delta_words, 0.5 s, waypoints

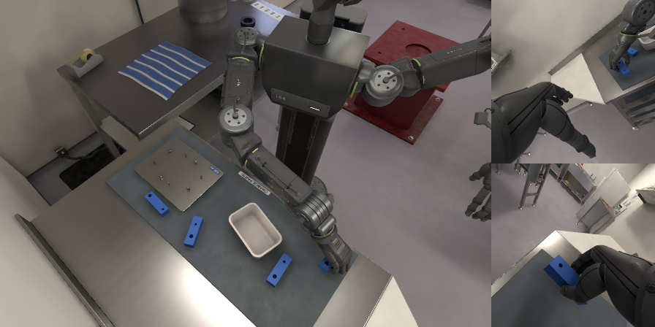R 234 784 242, 0 100 0, 74 0 -67, 23, tips 14 21 104, 17 57 105, 3 56 105, -11 55 102, -23 53 92. L 503 570 314, 0 100 0, 43 0 90, 81, tips 13 10 103, 18 -89 104, 3 -90 105, -11 -90 102, -24 -88 86. Base. Camera 844, 0 82 57, 100 0 0

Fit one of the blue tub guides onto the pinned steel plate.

R left 12 up 20 away 7 tipaway 0 close 15t498520494i500488497m501495499r500498499l500499500 L right 0 B500500500
